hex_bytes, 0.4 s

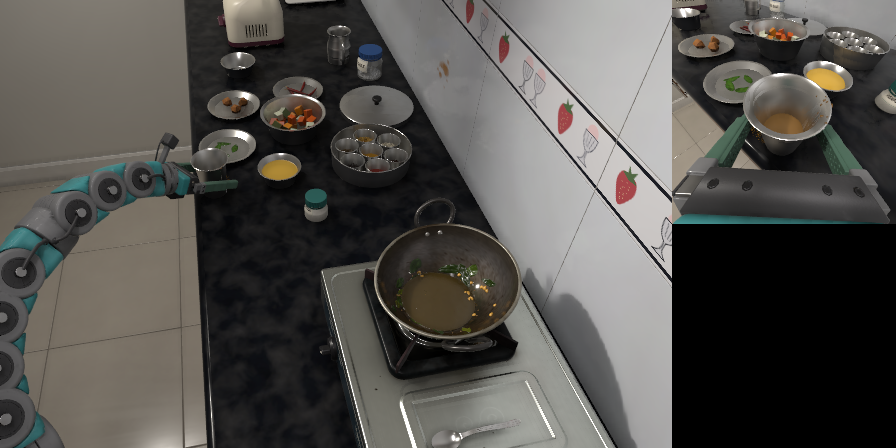R -254 815 976, 57 48 66, 76 0 -65, 80. Camera 1703, 1 70 71, 100 -1 0

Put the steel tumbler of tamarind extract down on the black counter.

7F08096F0800800800007
